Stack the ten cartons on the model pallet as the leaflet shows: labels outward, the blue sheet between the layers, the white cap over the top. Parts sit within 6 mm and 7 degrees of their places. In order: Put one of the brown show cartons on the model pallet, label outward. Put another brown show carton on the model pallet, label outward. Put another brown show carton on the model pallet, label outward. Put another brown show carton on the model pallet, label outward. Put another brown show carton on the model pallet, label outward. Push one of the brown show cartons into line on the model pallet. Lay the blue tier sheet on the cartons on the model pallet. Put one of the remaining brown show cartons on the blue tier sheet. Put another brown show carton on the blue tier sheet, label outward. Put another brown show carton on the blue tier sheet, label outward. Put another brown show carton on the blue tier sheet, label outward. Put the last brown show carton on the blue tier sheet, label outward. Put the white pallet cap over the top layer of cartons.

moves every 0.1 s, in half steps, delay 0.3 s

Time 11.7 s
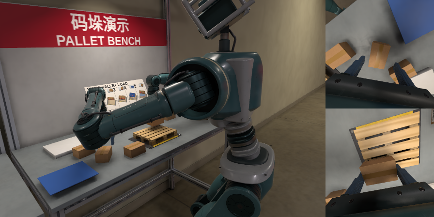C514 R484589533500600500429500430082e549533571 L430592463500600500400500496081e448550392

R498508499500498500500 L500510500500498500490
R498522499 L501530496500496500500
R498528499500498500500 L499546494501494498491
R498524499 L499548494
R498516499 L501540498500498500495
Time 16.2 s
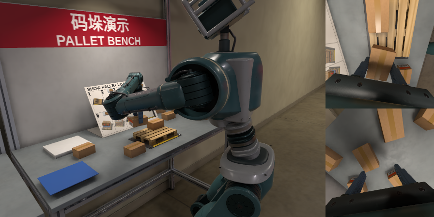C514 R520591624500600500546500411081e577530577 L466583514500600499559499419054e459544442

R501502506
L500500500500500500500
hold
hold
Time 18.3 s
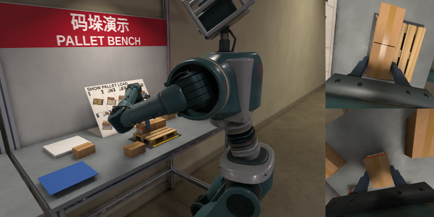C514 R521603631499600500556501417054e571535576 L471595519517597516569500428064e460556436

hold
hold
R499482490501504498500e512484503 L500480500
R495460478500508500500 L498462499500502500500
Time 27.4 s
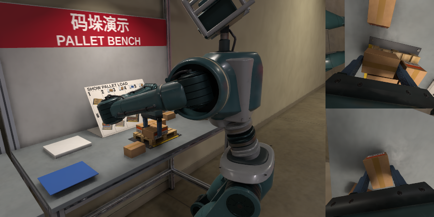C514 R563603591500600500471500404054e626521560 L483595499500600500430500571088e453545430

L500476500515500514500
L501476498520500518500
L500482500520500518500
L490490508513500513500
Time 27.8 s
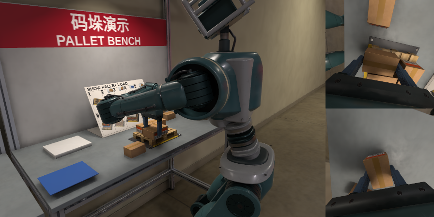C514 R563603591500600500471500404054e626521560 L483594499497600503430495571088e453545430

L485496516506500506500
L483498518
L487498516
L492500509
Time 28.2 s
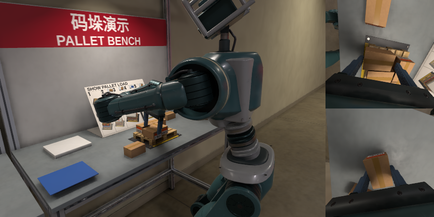C514 R563603591500600500471500404054e626521560 L481590500486598515431480570088e451543428

hold
hold
hold
hold
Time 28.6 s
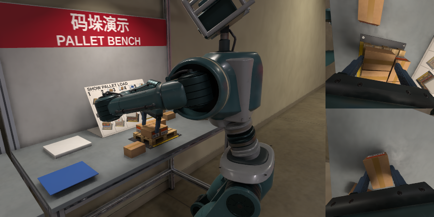C514 R563603591500600500471500404054e626521560 L480590502486598515431480570088e452542429

hold
L501500498
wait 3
R490490489500502500500 L501492491
R478476476500506500500 L502482482497502498500
R455454452500510500500 L498468467493504493500e488478482
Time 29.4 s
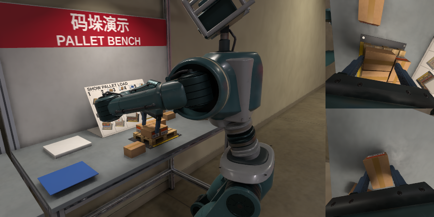C514 R563603591500600500471500404054e626521560 L480590502486598515431480570088e452543429

R436440429500516500500 L492458457489504488500
R417430407500520500500 L487448446485504486500
R408430396498522499500 L489448440484506485500
R403438393498522499500 L486452438486506488500e484470459
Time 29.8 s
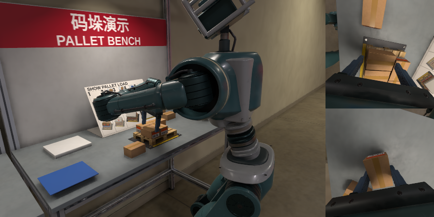C514 R559599586500600500467500406054e626521560 L480587499488599512432483571088e450541427

R402450395498522499500 L485462440488506492500e484456456
R402470395500522500500 L483478441493506496500e485464447
R404488394500524500500 L485492440497506498500
R404496394499524502500e357508533 L483498439500506500500
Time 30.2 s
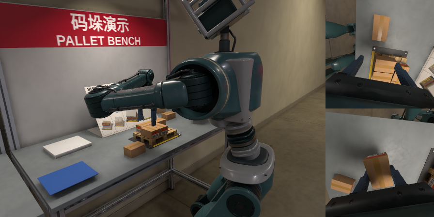C514 R538583563500600501452501412054e609525570 L477575485499600502434497575088e446532416

R406500395497522501500e348500517 L482498440500506500500
R415500404499520502500 L485500447500506500500
R428502417499518502500 L487500453
R449506440499514502500 L490500467500504500500
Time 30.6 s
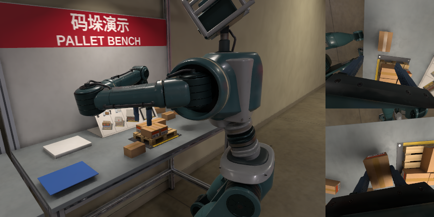C514 R520581544500600501440501420054e588527576 L474573474500600500437500577088e444531406

R466510464499510502500 L494500480
R485510483
L499500497
hold
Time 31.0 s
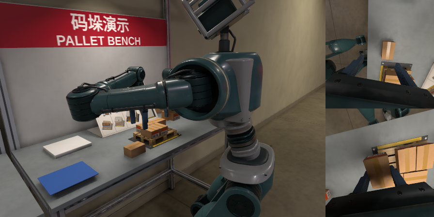C514 R505581526500600501430501428054e562528576 L471573465500600501440499580088e444531396

hold
R499516502
R499534502499498497500
R500548500
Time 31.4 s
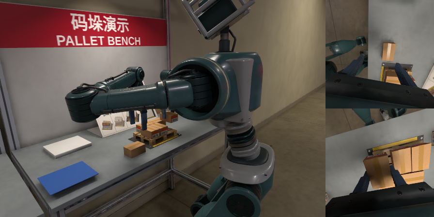C514 R503582524499600500429500430054e559529575 L471573463500600501440499580088e444531394

R500548500
R498538503
R497526505
R497516505
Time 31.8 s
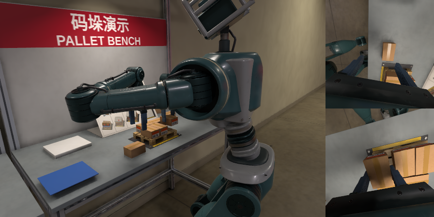C514 R503588524501600500429501429054e559532575 L471573464500600500440500580088e444531394

R498508503
R496502502
R497502501500500500514
R500502500500500500506
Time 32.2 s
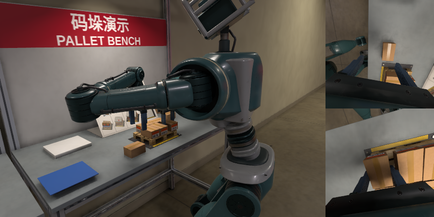C514 R503595525501600500429501429054e559535574 L471573464500600501440499580088e444531394

hold
hold
R500496500499500502500
R500486500491500511500
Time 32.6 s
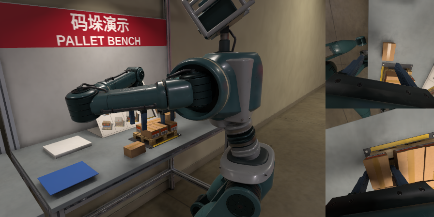C514 R502595525501600500429500429060e559535574 L471573464500600501440499580088e444531394

R500476500481500521500
R502478501474500526500
R500484500474500526500
R493492493482500517500
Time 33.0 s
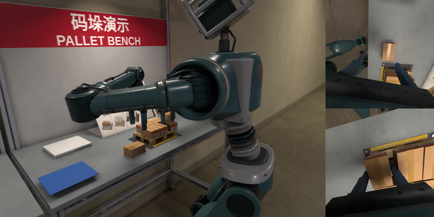C514 R502594525498600498429497429060e561534575 L470573463500600501440500580088e444531394

R484496485492500509500
R482500483
R484500487
R493500493e484492499
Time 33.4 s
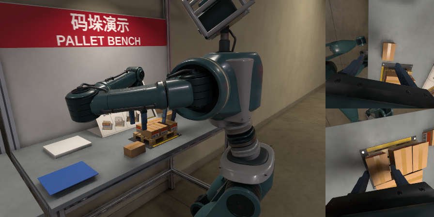C514 R502590524481596481432473432060e574534576 L471573464500600501440499580088e444531394

Re493490500
hold
R500500500
R499496502501498498500
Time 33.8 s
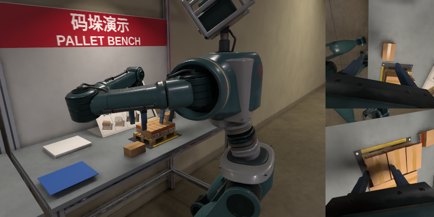C514 R499590522481596481432473432060e571534576 L471573464500600500440500580088e444531394

R502482508505488496500
R506466516509474494500
R505464529518450488500
R503472540527428484470
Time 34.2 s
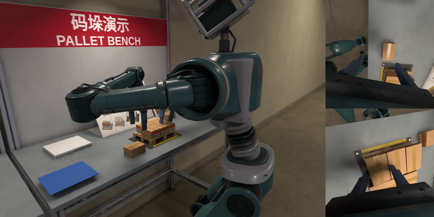C514 R499590522482596481433473431060e571534576 L471573464500600501440499580088e444531394

R498484547530410486500
R496496550527400491500
R495502552518396498500
R493506551507396500500e511494502
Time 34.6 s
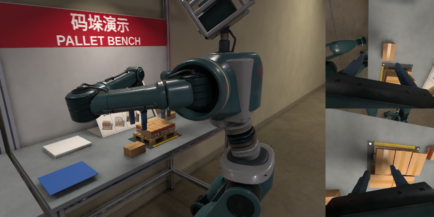C514 R500583529495599491464490407054e566530576 L471573464500600501440499580088e444531394

R492510545503404499500e511494502
R493512541500414500500e509496501
R496510528500436500500
R497506519500458500500
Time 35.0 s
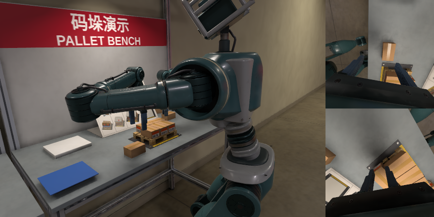C514 R498584540500600500543500410030e564528576 L471573464500600501440499580088e444531394

R499506509500480500500
hold
hold
hold
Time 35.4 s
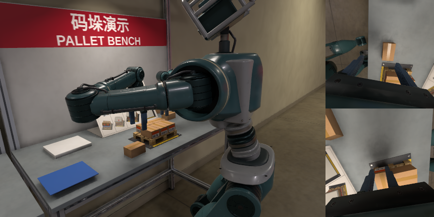C514 R498586545501600500571500429030e566528576 L471573464500600501440499580088e444531394

R500514500
R500530500
R501534498
R499528497
R493516493
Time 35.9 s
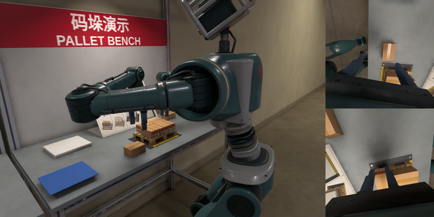C514 R498588545500600500571500429030e566529576 L471573463500600501440499580088e444531394

R487508487
R482502483
R484502485
R489500488
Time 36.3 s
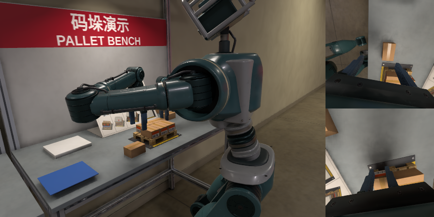C514 R496593543500600500571500429030e564531576 L471573464500600501440499580088e444531394

R494500494
hold
hold
hold
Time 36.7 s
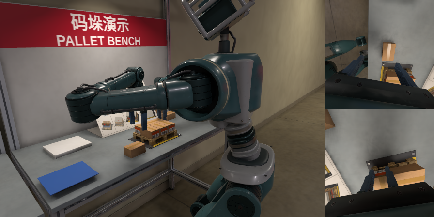C514 R494593541500600500570500429030e561532575 L471573464500600501440499580088e444531394

R502480504
R504462505
R504456505502500501500
R502466501
R500480500
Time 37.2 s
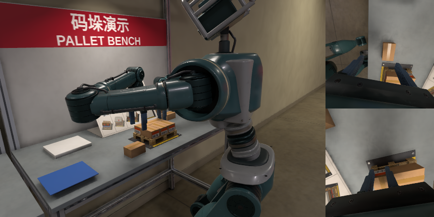C514 R494590542500600500570500429030e561530575 L471573464500600501440500580088e444531394

hold
hold
hold
B501502503
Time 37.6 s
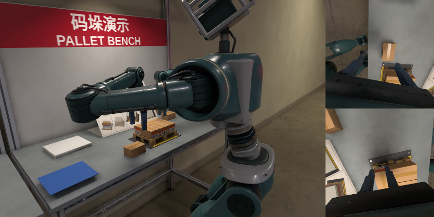C514 R495585542500600501571501429030e562529575 L471573463500600501440499580088e444531394

B507508512
B514518524
B520526534
B522529538
B521527536
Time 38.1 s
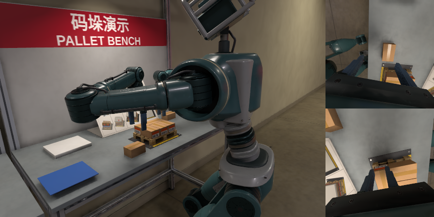C514 R491584540500600500572501431030e553529574 L468573461499600500438499579088e442531389

B517522529
B511513518
hold
hold
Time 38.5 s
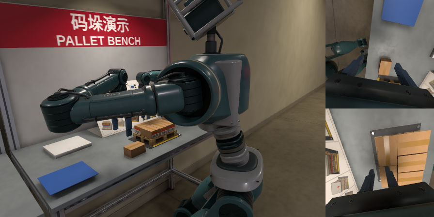C514 R467584526500600501579500438030e527529567 L453573445500600501430499572088e435531372

hold
hold
hold
hold
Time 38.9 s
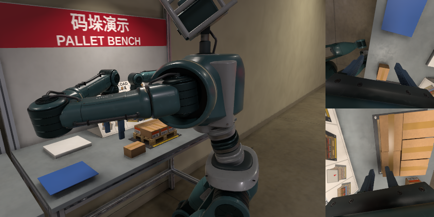C514 R463584523500600501580500440030e525529566 L451573442500600501429499570088e435531370

hold
R494500487500500500530 L490500493500500500472
R486500470500502500500 L477502485
R473504439500504500500 L456506469
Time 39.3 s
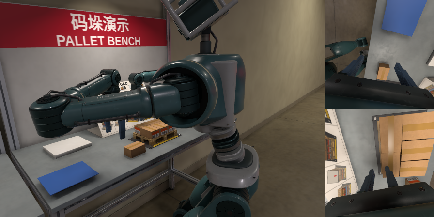C514 R463584523500600501580500440030e525529566 L451573442500600500429500570088e435531370

R463506411500504500500 L438510457
R453510386500504500500 L421518446
R447514369500506500500e394508428 L411526439
R445518366500506500500e396506415 L406534436
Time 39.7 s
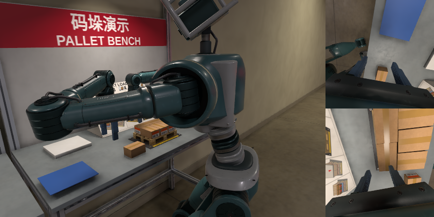C514 R460585514500600501579500439055e519529564 L445574438500600500429500570064e436531366

R446518367499506502500 L404542435
R446520367499508502500 L403548436
R445522366499508502500 L403550436
R442522366500506500500 L403546436
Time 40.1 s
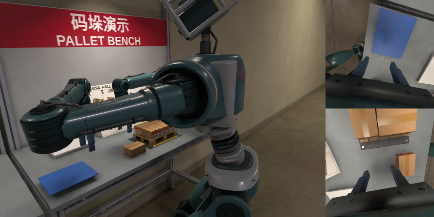C514 R449588488500600501577500436060e497531549 L426580425500600501429500570060e440533353

R444522370500506500500e444508370 L405544437
R450520379499506502500 L415536444
R457516398499506502500 L428530453
R469510427 L447518468e496498507
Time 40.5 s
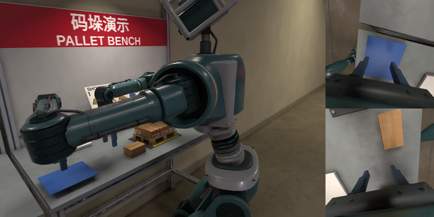C514 R436593457501600501573500431060e478535518 L404591410500600501429500570060e444536347

R478506457499502502500 L467512481
R488504482 L484504492
hold
R498500499
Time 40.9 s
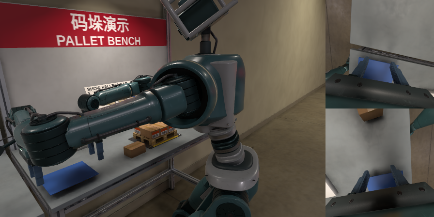C514 R430595441501600501571500429060e475536502 L393596403500600501429500570060e444537348

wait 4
L499498502
hold
hold
hold
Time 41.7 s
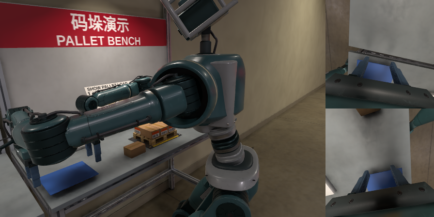C514 R429596439500600500571500429060e474536499 L391596402500600500429500570060e444537348

R502516501 L503516499
R502532501 L504532498
R502540501 L504540498
R500534500 L501536498
R498524496 L505526503
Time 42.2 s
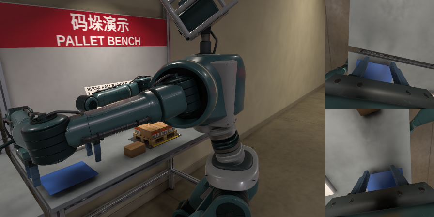C514 R429596439500600500571500429060e474537499 L391596402500600501429499570060e443537348

R493512493 L507514507
R490504489 L511506509
R489502488 L512502510
R489500488 L511500512
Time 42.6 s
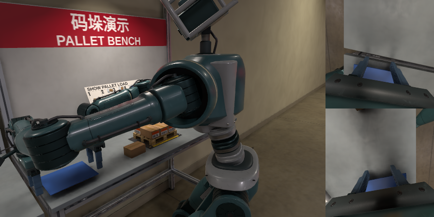C514 R429604439500600500571500429060e475541498 L392604402500600500429500570060e444540348

R489500491 L510500511
L510500511
R494500491 L510500511
L510500511502502497500
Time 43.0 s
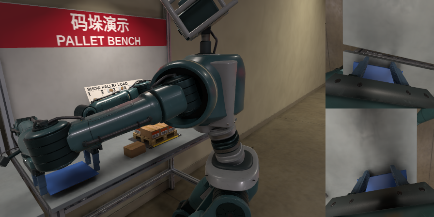C514 R427604437501600501571500429060e475541494 L394604404499600500429499570060e444540348

hold
R494500494
R498496499 L515498517
R504492508 L520494525
R514482519 L530486539
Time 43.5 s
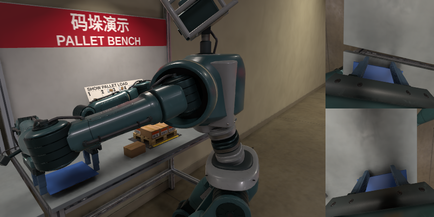C514 R427604437501600502571500430060e475541493 L394604404498600499429499570060e444540348

R524474533e503484564 L539478550
R538466549e507478584 L552470567
R546462561 L563464582
R556460575 L573462593
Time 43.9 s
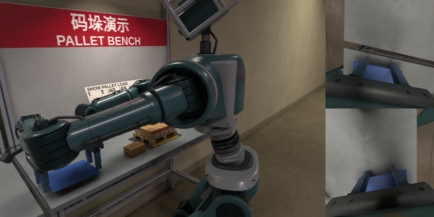C514 R430602441501600502571500430060e475540501 L397602407499600499429500570060e443540349

R562460584 L580462600e476494551
R567458587 L586464606e474494562
R569458588 L585464608e474492569
R569462588 L586466609
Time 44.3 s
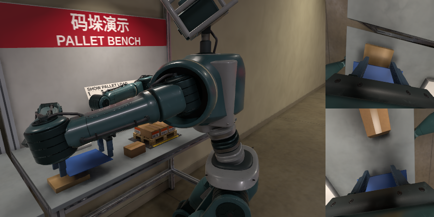C514 R439596453501600502571501429060e478537516 L406596420498600499429500570060e441539354

R571468589e571478597 L586468609
R569474591 L586476609
R569480588 L585484608
R569490588 L585492608
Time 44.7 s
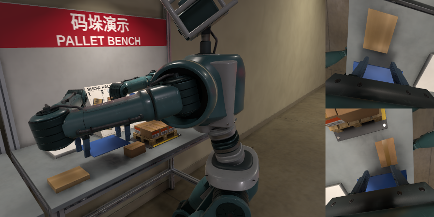C514 R456588475501600502571501429060e492532543 L423588442499600498429500570060e435537371

R569496588 L586496606
R569498588 L586498606
R570498587 L586498606
R571500589496500502500 L586498606
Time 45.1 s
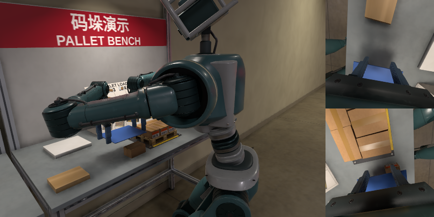C514 R469585493501600502571501429060e507530557 L437586459499600498429501570060e434538386

R569500588 L585498604
R563498579 L578500596e536496595
R555498569 L571500585
R543498555 L559498570
